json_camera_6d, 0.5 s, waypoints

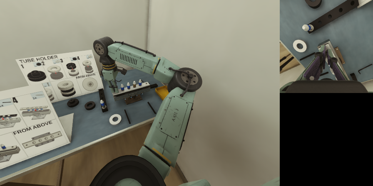R -152 -22 573, 0 73 68, 7 -68 73, 4. Base. Head -16 43. Camera 494, 0 -73 -68
{"arm": {"position": [-0.152, -0.022, 0.573], "rotation": [-0.997, -0.048, 0.054, 0.072, -0.677, 0.732], "gripper": 0.004}, "base": [0.000, 0.000, 0.000], "head": [-0.281, 0.749]}

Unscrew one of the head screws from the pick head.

{"arm": {"position": [-0.154, -0.021, 0.572], "rotation": [-0.430, 0.616, -0.660, -0.903, -0.290, 0.317], "gripper": 0.000}, "base": [0.000, 0.000, 0.000], "head": [-0.281, 0.749]}
